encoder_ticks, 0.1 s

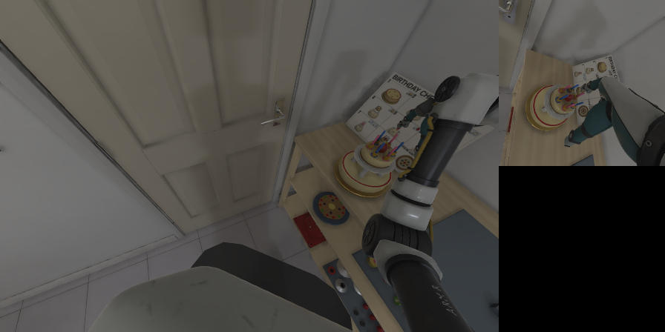R joints 46 7 99 10 -106 -12, 579 -264 321, 5 -11 -99, 97 23 2, 96, tips 15 -12 123, 24 104 125, 7 106 125, -9 40 66, -21 40 59. Torso joints 462. Base. Camera 61 24 695, 55 22 -80, 37 -93 0
2568,2122,3177,2157,843,1907,96,15,-12,123,24,104,125,7,106,125,-9,40,66,-21,40,59,462,0,0,2048

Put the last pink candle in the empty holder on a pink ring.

done
